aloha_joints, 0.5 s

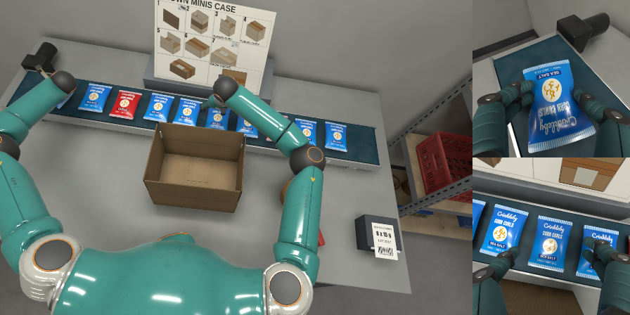R joints 105 38 -65 75 68 -81 136, 661 -34 930, 40 7 -92, 24 -97 3, 99, tips 0 -59 146, 12 58 147, -12 58 147. L joints 91 71 -80 60 -128 65 -8, 672 594 866, 34 62 -71, 84 -53 -6, 59, tips 0 42 145, 12 -34 146, -12 -35 146. Torso joints 416. Base. Camera 43 -62 1745, 47 -6 -88, 10 -99 11
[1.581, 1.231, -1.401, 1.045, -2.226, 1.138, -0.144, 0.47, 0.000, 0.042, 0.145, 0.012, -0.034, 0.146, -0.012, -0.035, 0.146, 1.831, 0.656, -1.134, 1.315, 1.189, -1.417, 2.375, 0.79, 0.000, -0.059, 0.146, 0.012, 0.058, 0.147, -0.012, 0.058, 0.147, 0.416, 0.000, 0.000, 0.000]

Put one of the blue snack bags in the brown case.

[1.725, 1.393, -1.396, 1.343, -2.094, 1.299, -0.242, 0.34, 0.000, 0.034, 0.145, 0.012, -0.027, 0.145, -0.012, -0.026, 0.145, 1.834, 0.657, -1.133, 1.316, 1.189, -1.419, 2.375, 0.79, 0.000, -0.059, 0.146, 0.012, 0.058, 0.147, -0.012, 0.058, 0.147, 0.415, 0.000, 0.000, 0.000]
